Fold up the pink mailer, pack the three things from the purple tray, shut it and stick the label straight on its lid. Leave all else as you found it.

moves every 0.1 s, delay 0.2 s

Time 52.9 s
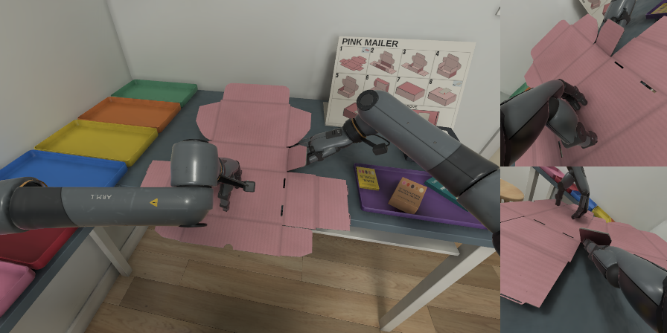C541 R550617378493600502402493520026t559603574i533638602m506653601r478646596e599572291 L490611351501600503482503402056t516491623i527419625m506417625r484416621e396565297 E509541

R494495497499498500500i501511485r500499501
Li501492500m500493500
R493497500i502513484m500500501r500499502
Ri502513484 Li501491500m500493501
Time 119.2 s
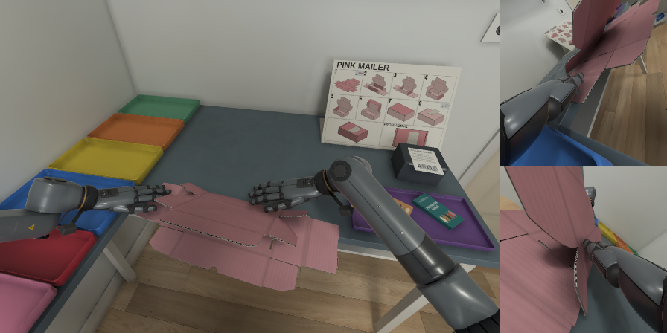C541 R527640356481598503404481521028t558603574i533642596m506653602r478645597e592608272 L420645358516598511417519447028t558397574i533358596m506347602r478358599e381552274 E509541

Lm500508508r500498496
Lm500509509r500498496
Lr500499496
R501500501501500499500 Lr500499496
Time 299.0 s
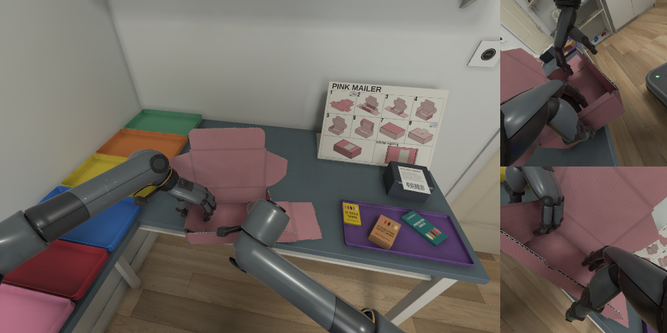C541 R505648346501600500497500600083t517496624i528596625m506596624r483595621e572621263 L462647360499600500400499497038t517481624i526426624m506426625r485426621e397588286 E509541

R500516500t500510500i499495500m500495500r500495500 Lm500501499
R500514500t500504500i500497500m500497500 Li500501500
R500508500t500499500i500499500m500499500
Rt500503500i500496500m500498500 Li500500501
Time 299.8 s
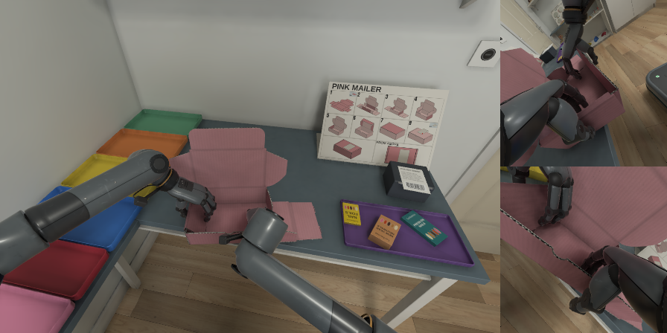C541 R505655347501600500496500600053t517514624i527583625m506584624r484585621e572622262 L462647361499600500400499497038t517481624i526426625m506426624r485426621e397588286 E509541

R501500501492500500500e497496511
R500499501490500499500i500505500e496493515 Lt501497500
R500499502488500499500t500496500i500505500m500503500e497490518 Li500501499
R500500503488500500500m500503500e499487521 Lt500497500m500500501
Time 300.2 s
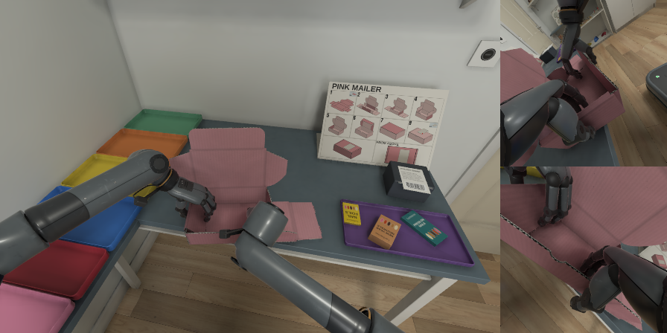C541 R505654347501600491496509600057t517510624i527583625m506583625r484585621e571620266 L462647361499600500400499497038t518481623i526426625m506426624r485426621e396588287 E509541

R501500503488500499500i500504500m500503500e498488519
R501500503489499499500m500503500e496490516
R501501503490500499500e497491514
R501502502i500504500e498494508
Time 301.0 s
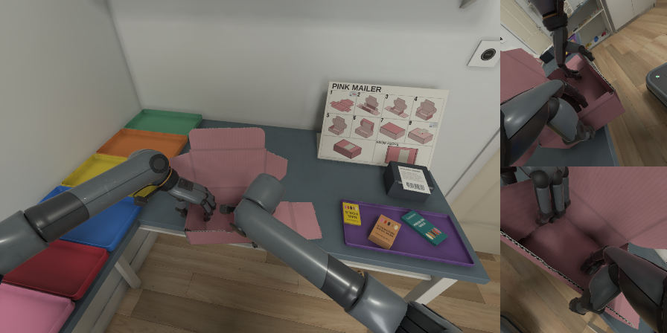C541 R505652348501596471496529595060t517508624i527584624m506586624r484585621e570614276 L462647361499600500400499497038t517480624i526426624m506426625r485426621e396588287 E509541

R501503501496500499500m500500501
R501503502494500499500i501506500e499492510
R501504503493500499500e501489513
R501504502492500500500i501507499e499490511
R501504501e498494506
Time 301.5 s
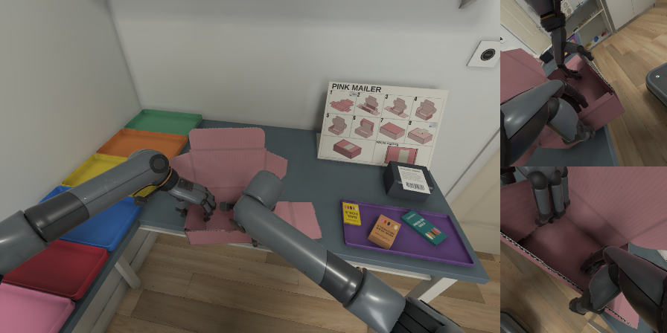C541 R505651348502594467496534594059t517508624i527583625m506585625r484585621e570611279 L462647361499600500400499497038t517481624i526426624m506426624r485426621e397588287 E509541

Re499498502
Rm500501500
Ri501508500 Li500501501
L500501501t500493499i500502500r500503500
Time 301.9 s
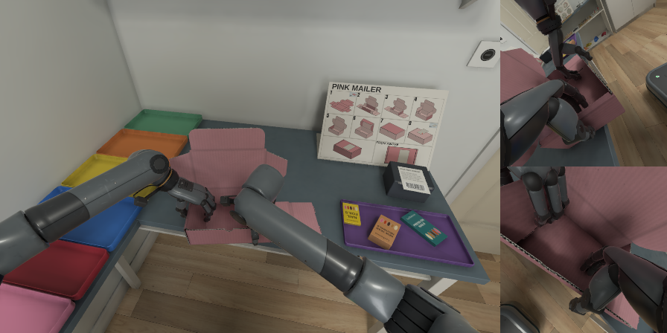C541 R505651349502593462496538592059t517508624i527583625m506585625r484585621e569609281 L462647361499600500400499497038t517481624i526426624m506426624r485426621e397589287 E509541

L497502501t501482496i499508498m500504499r500505500
Ri501509500 L493503500t502472492i499514496m500507498
L493502501t503471491i499516496m500508498
Ri501509499 L496501501t503476492i499515497m500508499r500502500
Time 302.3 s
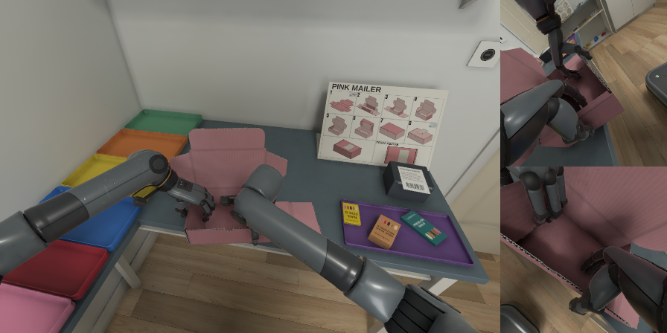C541 R505651349502593462496538592060t517508624i527584625m506585625r484585621e569609281 L460648361499600500400499497025t517472622i526431623m506430623r485430621e396588286 E509541

Lt503480493i499512497m500506499r500504500
Ri501510499 Lt503482494i499511497m500506500r501506500
Lt503481493i499512496m500505499r501506500
Lt504480492i499513496m500505499r500505500
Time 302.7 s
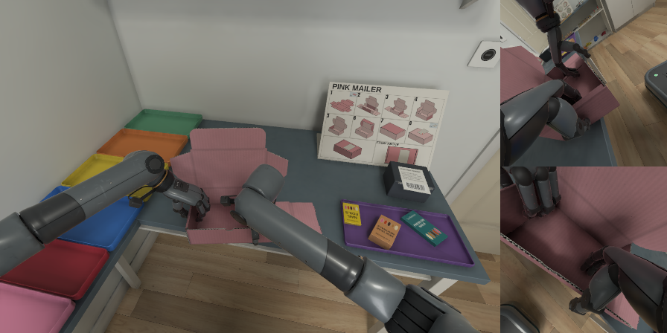C541 R505651349502593462496538592060t517508624i527584624m506585624r484585621e570609281 L459648361499600500400499496009t516463621i525439623m506437622r486434621e396588286 E509541

Lt504479492i499513496m500506499r500504500
Ri501510500m500499500 Li499513495m500506498
Rm500499500 Lt504478491i499514495m500506498r500503500
Rm500499500 Lt504477491m500506498r500506498
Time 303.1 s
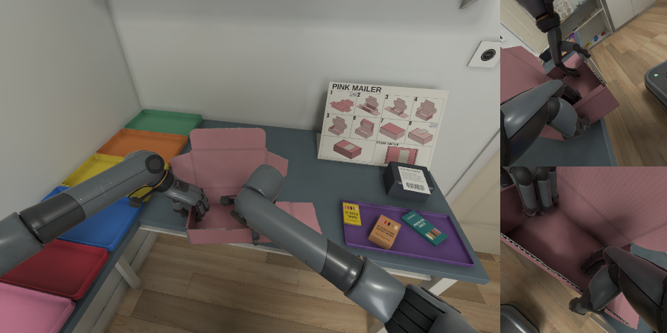C541 R505651349502593462496538592060t517508624i527584624m506585624r484585621e570609281 L459648361499600500400498496006t516463621i525440623m506439623r486439622e396588286 E509541

Rm500501500
Rm500501500
Lm500506497
Ri501510500
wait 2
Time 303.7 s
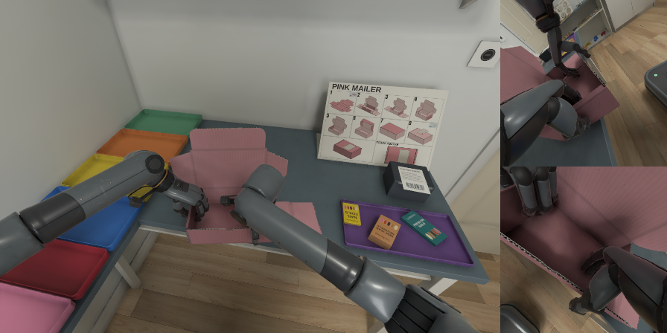C541 R505651349502593462496538593060t517508624i527584625m506585624r484585621e570609281 L459648361498600500400498497006t516463622i525441623m506440623r486440621e396588286 E509541

hold
Ri501511500
hold
hold
Ri501511499
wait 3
Ri501512499
hold
L503501501500499501500
L503502501500500503500t505478491i499512495m500507496
L503503500500500504500
L503504500500500504500
L502505500500500503500
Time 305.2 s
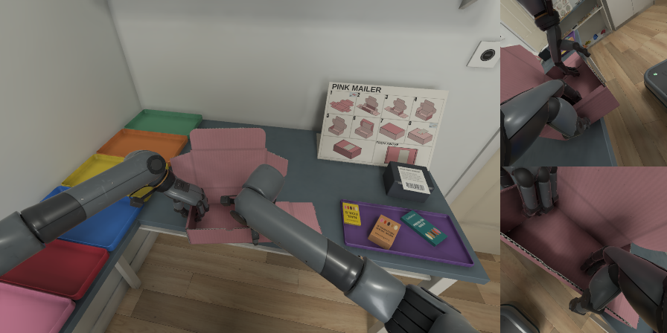C541 R505651349502593462496538593060t517508624i527585625m506585624r484585621e570609281 L459648361495600500400495496005t516463622i525441623m506441623r486441621e396588287 E509541

L502507500499500503500
L502508500499500504500
L502509500499500504500
Ri501510499
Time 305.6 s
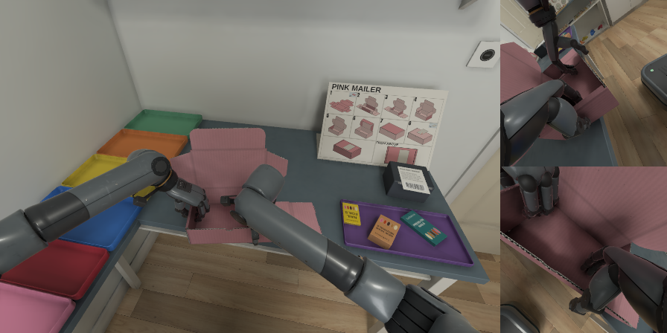C541 R505651349502593462496538593061t517508624i527585625m506585624r484585621e570609281 L459649361490599500401490496005t516463622i525442623m506441622r486441621e397587288 E509541

L501508500499500501500
hold
Ri501510499
hold
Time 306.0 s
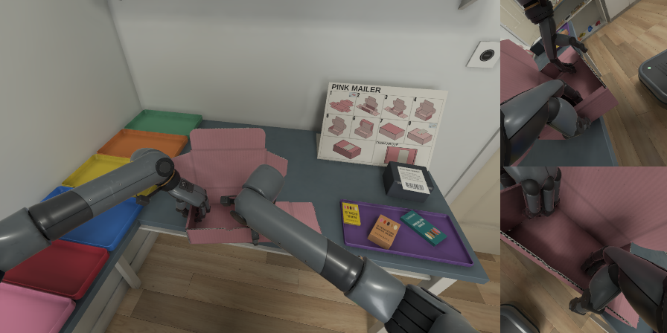C541 R505651349502593462496538593061t517508624i527586625m506585624r484585621e569609281 L459649361487599500401487497005t517463622i525442623m506442622r486442621e397587289 E509541

L501509500499500502500
Ri501509499 L501510501499500505500
L501511501499500506500i499510496
L502511500499500506500
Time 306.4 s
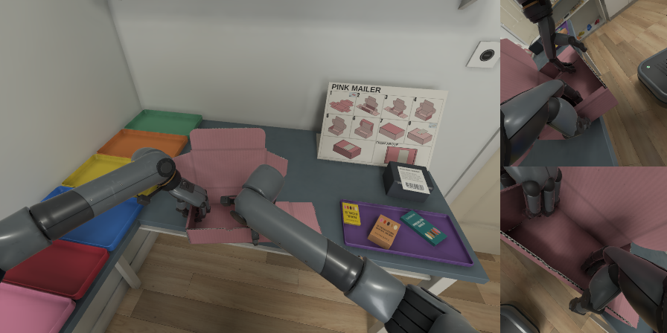C541 R505651349502593462496538593061t517508624i527586624m506585624r484585621e569610282 L459649362483599500401483497004t517463622i524443622m506442621r486442620e397587290 E509541

L501512500499500507500
Ri501508500 L501512500498500506500t504476489m500502500
Ri501507500 L500512500498500504500
hold
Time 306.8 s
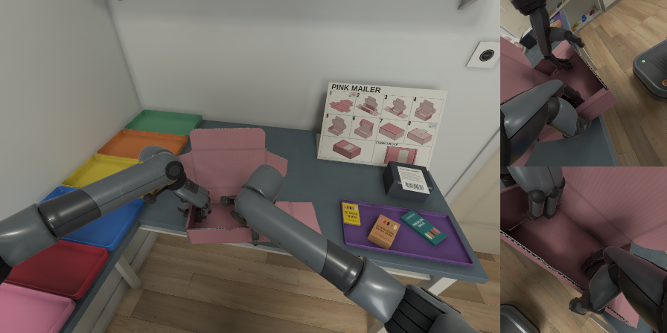C541 R505651349502593462496538592061t517508624i527587624m506585624r484585621e569610282 L459649362475597500403475497004t517464622i524443622m506443621r487443620e399587292 E509541

hold
R500504500503500499500i501506500
R500502499508500500500
R500497498511500500500
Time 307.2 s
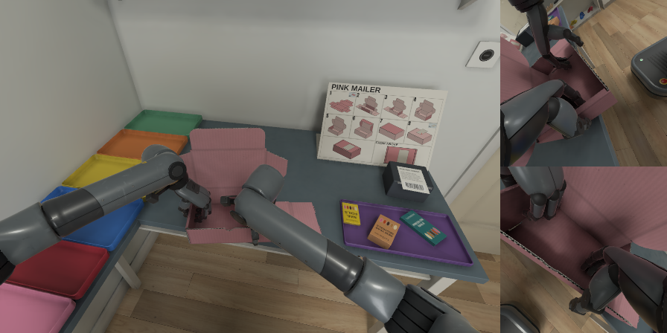C541 R505651349502594465496535593061t517508624i527587624m506585624r484585621e570610281 L459649362473596500404473497004t517464622i524443622m506443621r487443620e399587292 E509541

R500492497513501500500i500499500
R498486497515500501500i499494500
R497482496515498501500i499493500
R494475495515497501500
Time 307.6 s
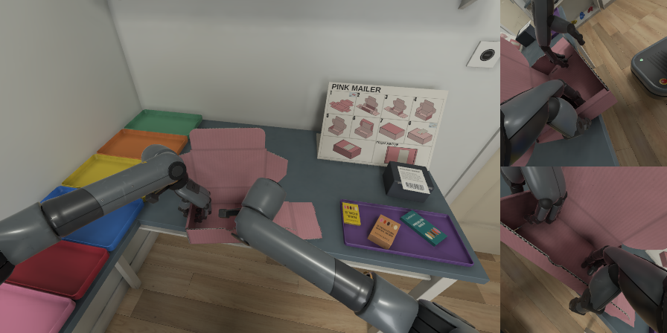C541 R505648347501599484496516599063t517508624i527590624m506585624r484585621e575613275 L459649361473596500404473497004t517464622i524443622m506443621r487443620e399587292 E509541

R492472494515497500500
R491476495514497501500
R489482496513497501500
R488485497512497501500e505500499
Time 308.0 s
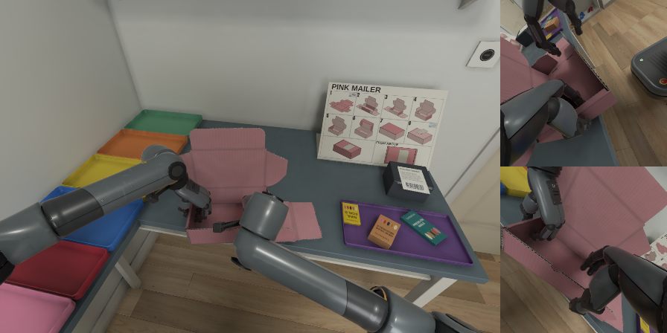C541 R501636345500600508492492599060t517508624i527585624m506585624r484585621e579614272 L459649361473596500404473497004t517464622i524443622m506443621r487443620e399587292 E509541

R488488498511497501500
R493494500
hold
R499502502
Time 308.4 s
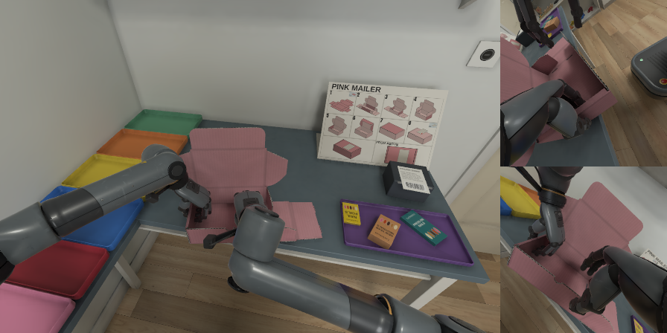C541 R497630344498597523488477597060t517508624i527585624m506585624r484585621e580614272 L459649361473596500404473497004t517464622i524443622m506443621r487443620e399587292 E509541

R499502502500500500500
hold
hold
hold
hold
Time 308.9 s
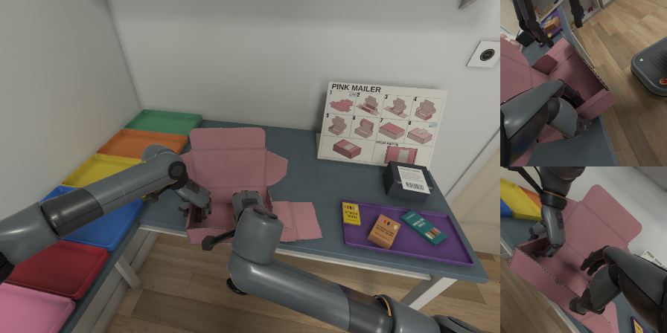C541 R497631344498597523488477597060t517508624i527585624m506585624r484585621e580614272 L459649361473596500404473497004t517464622i524443622m506443621r487443620e399587292 E509541

R500502503
R500503505
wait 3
Rt504502501i500503500
Rt530519499i501512499m500511502r500504500
Rt552542487i504540487m500535498r498520499
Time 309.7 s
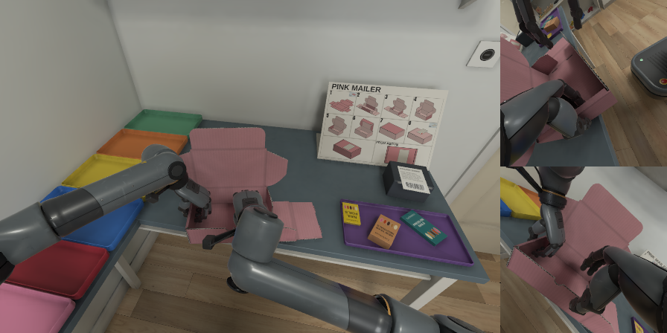C541 R497631345498597523488477597060t517509624i527585624m506585624r484585621e580614272 L459649361473596500404473497004t517464622i524443622m506443621r487443620e399587292 E509541

Rt551564468i505549478m500549490r496540491
Rt521572455i505541476m500548481r496545484
Rt492557462m500534479r497533483
Rt484532479i501508491r498516488
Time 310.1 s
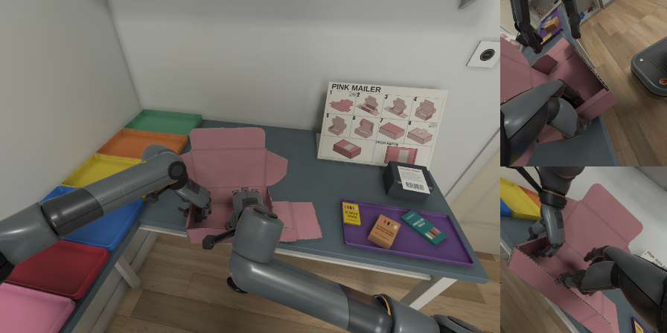C541 R497631345498597523488477597054t575557605i532629610m506626621r481614617e580614272 L459649361473596500404473497004t517464622i524443622m506443621r487443620e399587292 E509541

Rt494507496i500500501m500506494
Rt497494506i497478518m500479514r501493505
Rt491480512i494445530m500432520r504455517
Rt479468511i492423524m500402489r508414498
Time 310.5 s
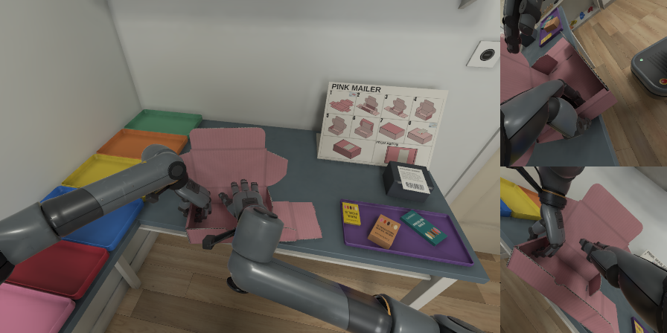C541 R497631345498597523488477597030t565598577i533640599m506650604r479638603e580614272 L459649361473596500404473497004t517464622i524443622m506443621r487443620e399587292 E509541

Rt468458501i493427507m500418460r507414462
Rt469462494i496455497m500459456r504448450
Rt481477494r501485464
Ri500497499m500498493
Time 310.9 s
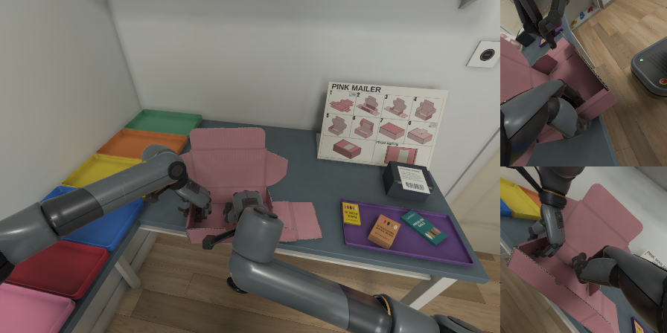C541 R497631345498597523488477597000t539562587i524558627m506547592r487545591e580614272 L459649361473596500404473497004t517464622i524443622m506443621r487443620e399587292 E509541

Rt491496495i500503501m500500495r500500495
R496501502502499500500i500504502r500500498
R487501502506499501500t491497496i500504502
R480501502510499502500i500504502
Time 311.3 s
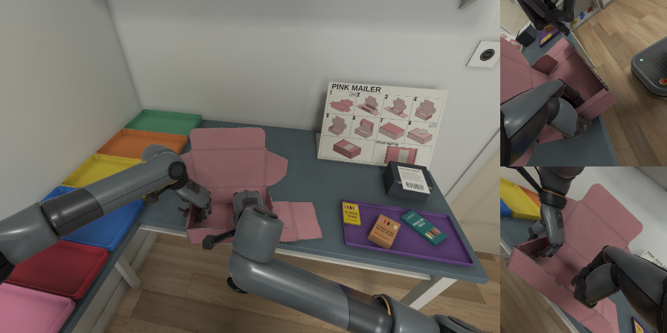C541 R497631345498597524488476596000t534548586i523538620m506544577r487540567e580614272 L459649361473596500404473497004t517464622i524443622m506443621r487443620e399587292 E509541

R475502502512498502500i500505502
R472502502513497502500
R470501504514497502500t491498497e487501504
R469502505514497502500t491498496i501507504e485500506
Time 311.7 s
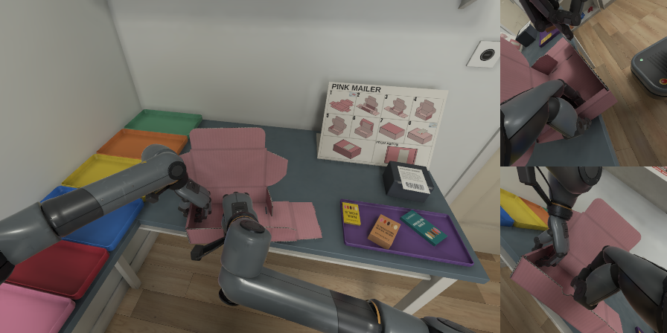C541 R487631345495592539486461591000t534546586i523536619m506544575r487540567e575616272 L459649361473596500404473497004t517464622i524443622m506443621r487443620e399587292 E509541

R468503506515498503500t491498497e482500506
R468504508514498503500t491498496
R468506510513497503500i500506503
R472509512511498502500
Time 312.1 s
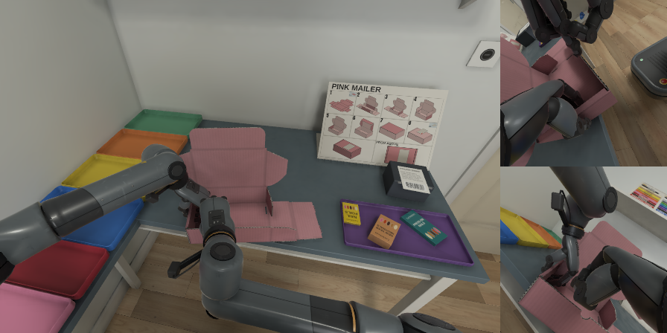C541 R473631347490581558485441579000t534545585i523537620m506544575r487540567e567616275 L459649361473596500404473497004t517464622i524443622m506443621r487443620e399587292 E509541

R478511513507499502500
R486512510503499501500
R494510506t491499497
R499508503
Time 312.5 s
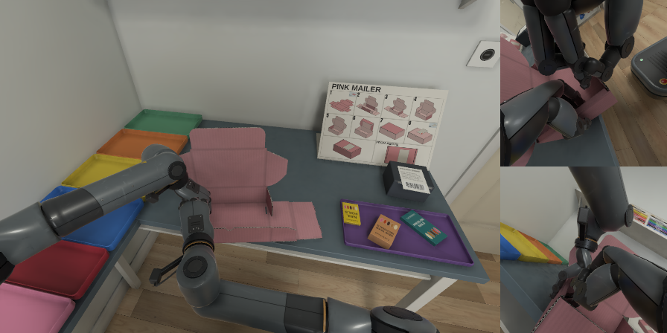C541 R462634352487572568485430570000t534545585i523536619m506544575r487540567e558615276 L459649361473596500404473497004t517464622i524443622m506443621r487443620e399587292 E509541

R500507502
R500508502
R499509502i501509504
R499510503t492499497i501510504
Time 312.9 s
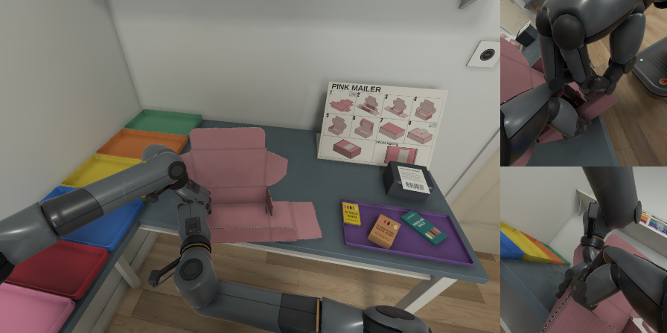C541 R461637353486571569485430570000t534545585i523536619m506544575r487540567e558615276 L459649361473596500404473497004t517464622i524443622m506443621r487443620e399587292 E509541

Ri501511505
Ri501511505
Ri501509504
Rt499501498i501509503
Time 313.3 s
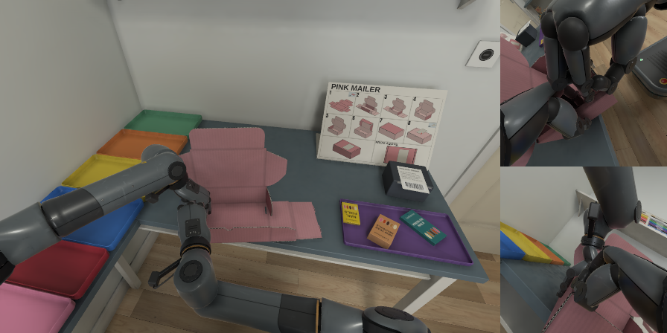C541 R461637352486571569485430570000t528543584i523544622m506544575r487540567e557615276 L459649362473596500404473497004t517464622i524443622m506443621r487443620e399587292 E509541

R500507504t499501498
R500508504t497501498i500505502
R500508503
R500509503t499500499
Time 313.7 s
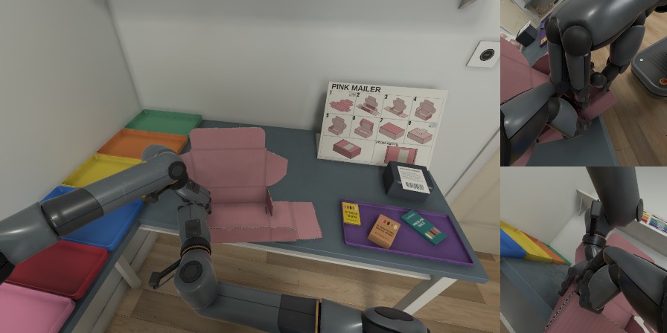C541 R461638352486571569485430570000t526544582i524553625m506544575r487540567e557615276 L459649361473596500404473497004t517464622i524443622m506442621r487443620e399587292 E509541

R501509503t499500499e500498502
Ri500498500
Ri500497499
R501507505i499494498
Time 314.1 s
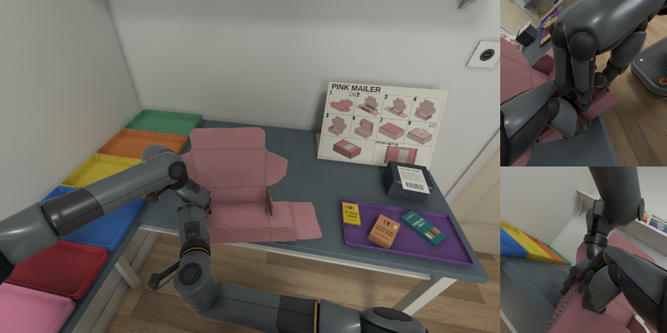C541 R460639352486571569485429569000t523544580i524556627m506544575r487540567e557615277 L459649362473596500404473497004t517464622i524443622m506442622r487443620e399587292 E509541

Ri499493498
R501504505t501500500i499491497
R502498504i499489497
R502495504
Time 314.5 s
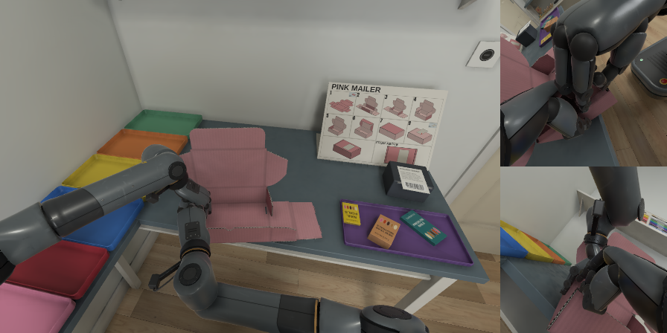C541 R460639352486571569485429569000t523544580i524556626m506544575r487540567e557615277 L459649362473596500404473497004t517464622i524443622m506442622r487443620e399587292 E509541

R502493503i499491497
R502493502i499493497
R503495503i500497499
R502499503
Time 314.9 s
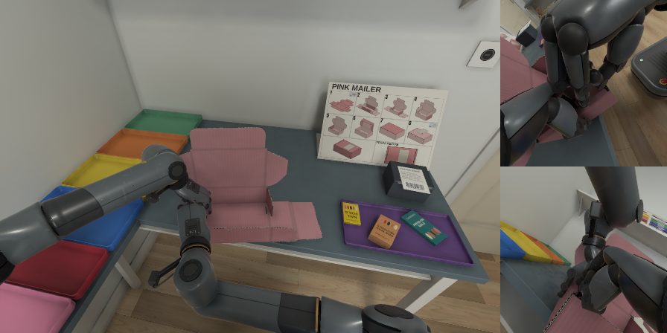C541 R461636352486571569485430570000t524544580i523546623m506544575r487540567e558615277 L459649361473596500404473497004t517464622i524443622m506443622r487443620e399587292 E509541

R501504503
R500507502i500501500
R499507502
R499507502
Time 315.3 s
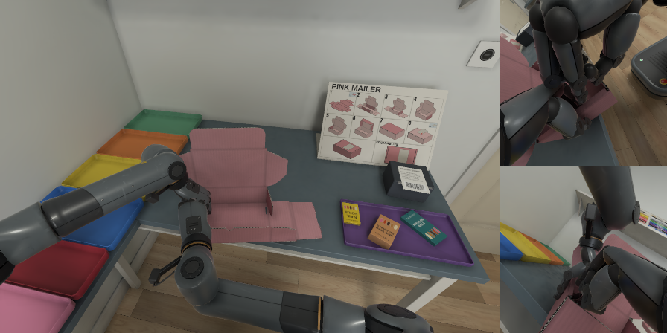C541 R462636353487571569485430570000t524544580i523547624m506544575r487540567e558615276 L459649361473596500404473497004t517464622i524443622m506442622r487443620e399587292 E509541

R500508502i500501500
R500507502
hold
hold
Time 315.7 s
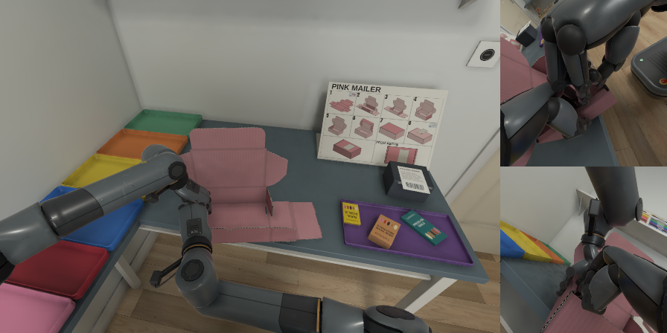C541 R461638353486571569485430570000t524544581i524548624m506544575r487540567e558615276 L459649361473596500404473497004t517464622i524443622m506442622r487443620e399587292 E509541

Lt503478491i499507498
L500510500t503483494i500505499m500500501r500501500
Lt502486495i500503499m500499501
Lt502489497i500502500
Lt502490497i500501500m500498501r500500501
Lt501492498i500500501
hold
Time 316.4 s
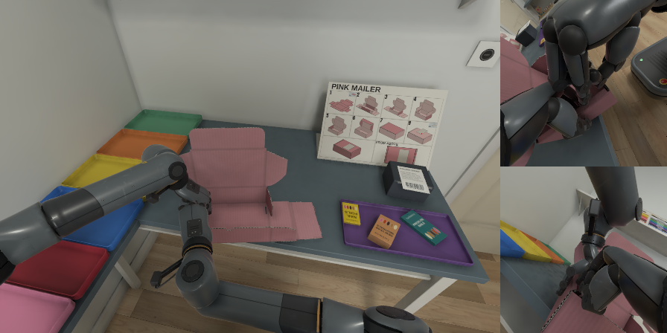C541 R461638353486571569485430570000t524544581i524548624m506544575r487540567e558615276 L459650361473596500404473497006t517465622i524443623m506441623r487443620e399587292 E509541

Lt501493498i500499500
Ri500499500 Lt501494498i500500499
hold
Lt501495499i500501500m500499501
Ri500497499 Lt501494499r500502499
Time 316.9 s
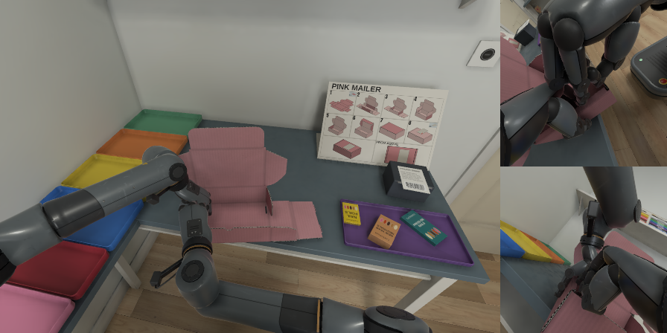C541 R461638353486571569485430570000t524544581i524548624m506544575r487540567e558615276 L459651361473596499404473497007t517465622i525441623m506440623r486442621e399587291 E509541

hold
R500506502 Lm500501500
R500507502 Lt501493498i500502500r500501500
Ri500496498
R500507502
Lm500501500
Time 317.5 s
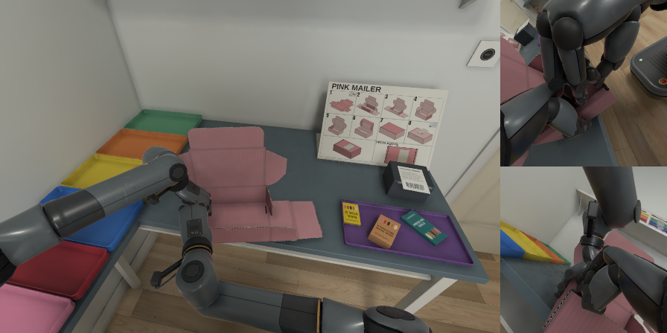C541 R461638353486571569485430569000t524544580i524549624m506544575r487540567e558615276 L459651361473596499404473497008t516465623i525442623m506440624r486443621e399587291 E509541

Ri500495498
Ri499494498
hold
Ri499493497 Lr500502499
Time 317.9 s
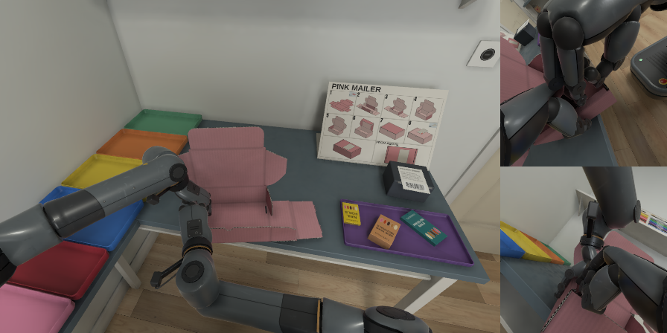C541 R461638353486571569485429569000t524544580i524549624m506544575r487540567e558615276 L459651361473596499404473497007t516465623i525442623m506441624r486443621e399587291 E509541

R500509503
R500510503
R501512504 Lr500501500
R501513504i499493497 L500503500
